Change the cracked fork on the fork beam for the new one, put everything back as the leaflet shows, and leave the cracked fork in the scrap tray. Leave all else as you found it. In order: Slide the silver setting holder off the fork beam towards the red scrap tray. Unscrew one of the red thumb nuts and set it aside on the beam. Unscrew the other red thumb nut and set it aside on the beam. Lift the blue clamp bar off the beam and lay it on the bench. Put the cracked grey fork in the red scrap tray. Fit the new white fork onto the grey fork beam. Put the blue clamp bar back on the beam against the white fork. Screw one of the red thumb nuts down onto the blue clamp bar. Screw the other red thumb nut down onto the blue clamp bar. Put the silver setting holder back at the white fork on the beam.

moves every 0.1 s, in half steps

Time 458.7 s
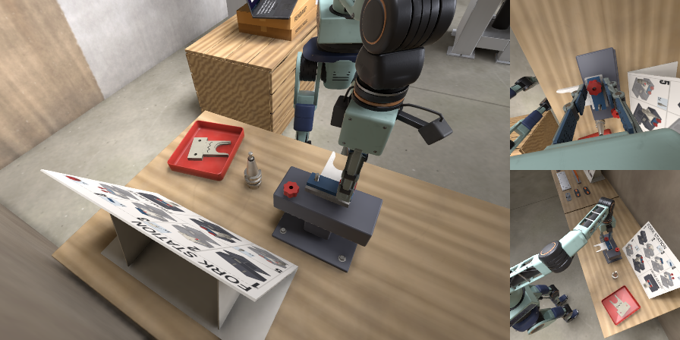C550 R537601324500600500465501406039e525522410

R500500500502394501500
R500500500501394503500
R500500500500394500500
R500500500500392500500
R498500499500392500500
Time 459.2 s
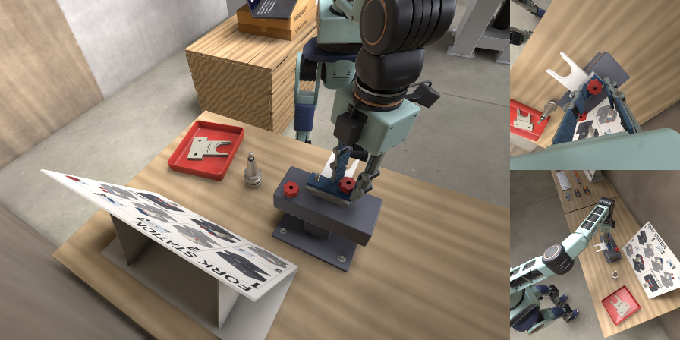C550 R537601324500600501560501420039e523525410

R500500500500394500500
R500500500500394500500
R500500500500392500500
R500502500500394500500
R500502500500394500500e496512500
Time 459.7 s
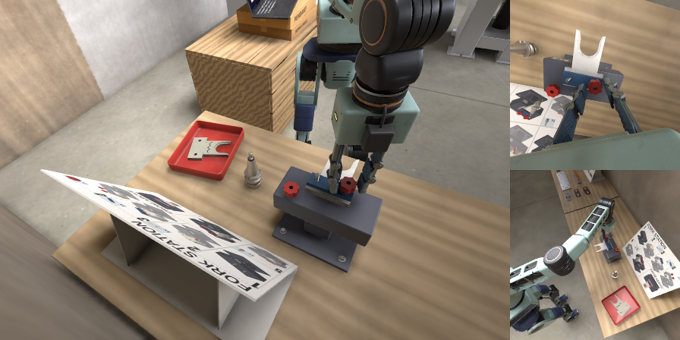C550 R537601324500600501600500508039e522527410

R500500500499394502500
R500500500499394502500
R500500500502394501500
R500500500502394501500
R500500500500394500500
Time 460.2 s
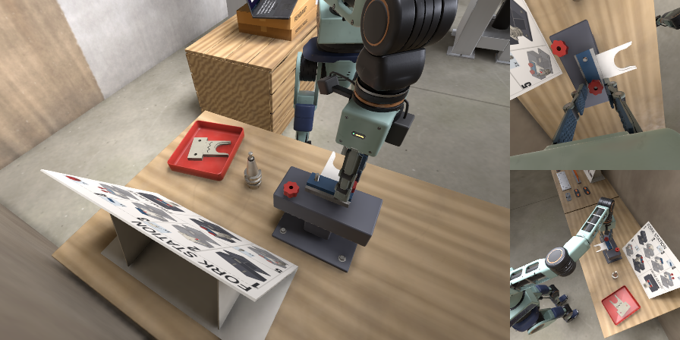C550 R537601324500600501548500588039e522529410

R500498500500394500500e496512498
R500500500500394500500
R501502498500394500500
R500500500502394501500
R500498500502392501500
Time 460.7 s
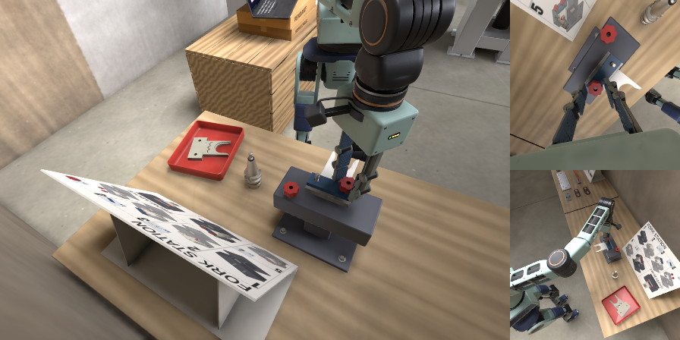C550 R537601324500600501452499588039e521532410

R500500500500394500500
R500500500500394500500
R500500500499394502500
R502500501499394502500e496508498
R500500500502400501500
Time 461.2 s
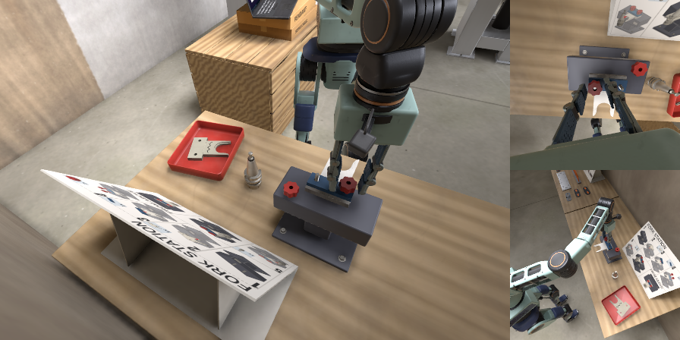C550 R537601324500600500400500507039e520533410

R500502500502436501500
R500502500500478500500
hold
R500498500500500500481
hold
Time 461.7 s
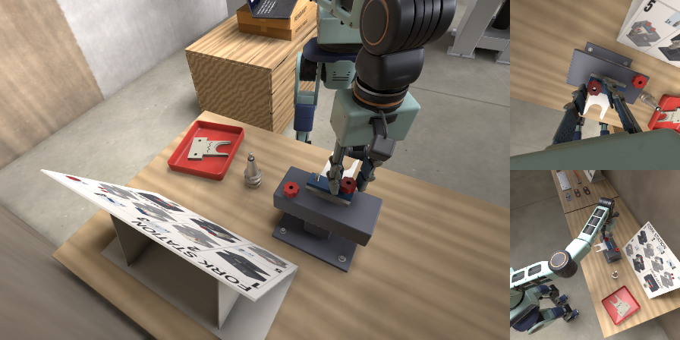C550 R537601324500600501401500489035e520533410

hold
hold
hold
hold
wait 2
R498500499500546500500
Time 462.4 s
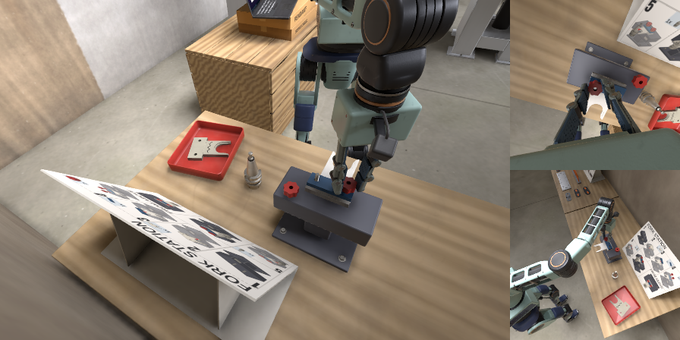C550 R538601324500600501401500489029e520533410

R498500499500590500500
R498500499498606499500
R498500499498606499500e497500501
R498500499498606499500
R500500500498606499500
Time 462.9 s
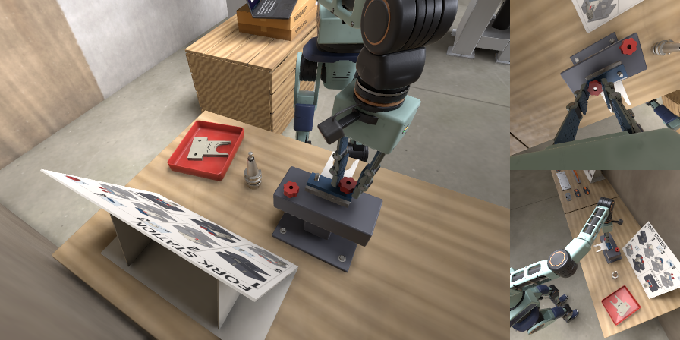C550 R537601324500600501424499565029e521533410

R500500500498608499500
R501500498498606499500
R501500498498608499500
R501500498498608499500
R501500498498606499500
